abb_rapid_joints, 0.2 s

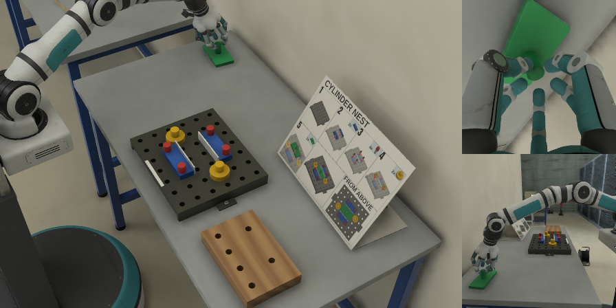R joints -17 62 50 -14 49 56, 844 187 68, 37 -8 -93, 78 -52 35, 35, tips 0 -26 146, 24 -8 146, 14 20 146, -15 21 146, -23 -7 146. Torso joints 673. Base. Camera -126 -1420 1372, 38 59 -71, 84 -54 0
MoveAbsJ [-16.6,62.1,50.3,-13.8,48.6,56.4], vmax, fine, tool0;
g_MoveTo 34.6;
Set_thumb [0.0,-25.8,146.0];
Set_index [23.9,-7.8,145.9];
Set_middle [14.2,19.6,146.0];
Set_ring [-15.4,20.9,146.1];
Set_little [-23.3,-7.4,145.9];
Set_torso [673.2];
Set_base [0.0,0.0,0.0];

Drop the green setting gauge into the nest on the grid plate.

MoveAbsJ [-16.6,63.2,50.4,-14.1,47.3,56.8], vmax, fine, tool0;
g_MoveTo 23.6;
Set_thumb [0.0,-22.6,145.0];
Set_index [20.2,-6.3,144.3];
Set_middle [11.1,15.6,144.1];
Set_ring [-12.4,16.4,144.2];
Set_little [-18.4,-6.0,144.0];
Set_base [0.1,-0.1,0.0];
